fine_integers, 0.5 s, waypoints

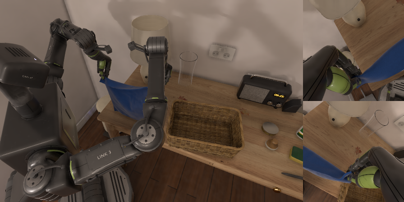R 486 56 327, -22 -14 -97, 65 71 -25, 0, tips 15 43 125, 22 54 127, 3 48 126, -13 47 121, -28 49 109. L 291 247 285, -21 -21 -95, -68 -67 30, 0, tips 15 -32 124, 21 -48 125, 5 -47 125, -13 -47 122, -28 -49 109. Camera 263 -506 863, 23 64 -73, 93 -36 -3
48564,5627,32739,-10877,-27650,3120,0,1521,4338,12496,2241,5387,12651,256,4842,12595,-1292,4737,12117,-2807,4933,10929,29052,24675,28489,26320,-11042,-1591,18,1526,-3195,12414,2102,-4770,12477,530,-4655,12530,-1281,-4716,12161,-2756,-4902,10921

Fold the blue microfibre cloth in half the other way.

52572,9808,29548,-11003,-28264,1802,0,2108,8542,10015,1826,2808,11345,571,3510,11802,-1292,4732,12118,-2794,5007,10928,32518,28262,25405,27473,-11536,-921,0,2034,-7262,10378,1814,-2522,11228,488,-3527,11882,-1281,-4711,12162,-2794,-4953,10917
